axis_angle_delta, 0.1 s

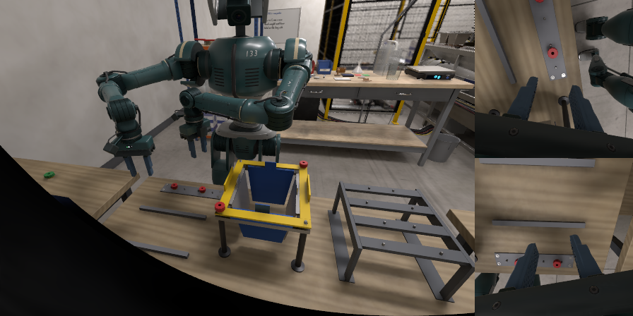R 477 -237 219, 0 1 -100, 27 -96 -1, 44. L 297 -113 208, 0 0 -100, -91 42 0, 44. Base. Camera 963 224 613, -83 -23 -52, -25 97 -4

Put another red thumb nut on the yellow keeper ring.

right position: -1.1 -3.8 -0.4; rotation: 0.00 0.00 1.00 10.0
left position: 0.1 -0.8 -5.2; rotation: -0.08 -0.02 1.00 5.5
base: 0.0 0.0 0.0
